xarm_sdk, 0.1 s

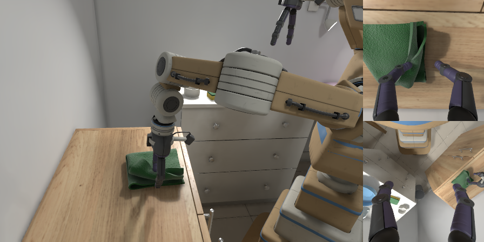R 297 30 1176, 0 10 -99, 6 99 10, 126, tips 0 -74 146, 0 74 147. L 425 484 841, 6 7 -100, -75 66 0, 49, tips 0 33 146, 0 -33 147. Camera 76 870 1304, 51 -71 -48, -80 -60 5
right.set_servo_cartesian([296.7, 30.2, 1175.7, 174.0, -0.3, 176.7])
right.set_gripper_position(850)
right.move_thumb(0.0, -74.4, 146.1)
right.move_index(0.0, 73.6, 146.7)
left.set_servo_cartesian([425.1, 484.0, 841.4, -179.9, 5.1, -131.4])
left.set_gripper_position(329)
left.move_thumb(0.0, 32.7, 145.8)
left.move_index(0.0, -32.7, 146.7)

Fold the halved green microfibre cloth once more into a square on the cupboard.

right.set_servo_cartesian([296.8, 30.2, 1175.7, 174.0, -0.3, 176.7])
left.set_servo_cartesian([406.8, 498.0, 843.6, -180.1, 5.1, -131.5])
left.set_gripper_position(321)
left.move_thumb(0.0, 33.2, 145.9)
left.move_index(0.0, -31.7, 146.7)
